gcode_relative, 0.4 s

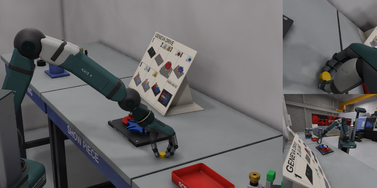R 250 -488 16, 0 0 -100, 34 -94 -1, 19, tips 15 28 125, 24 63 126, 6 62 126. Base. Camera -1175 -790 762, 91 24 -34, 25 -97 -1

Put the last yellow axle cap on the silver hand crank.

G91 G1 X8.7 Y5.3 Z5.9 A0.0 B0.0 C1.0 S1.0
M100 (thumb) 0.9 15.1 -5.0
M100 (index) -1.3 -7.5 -2.9
M100 (middle) -0.3 -5.7 -3.6
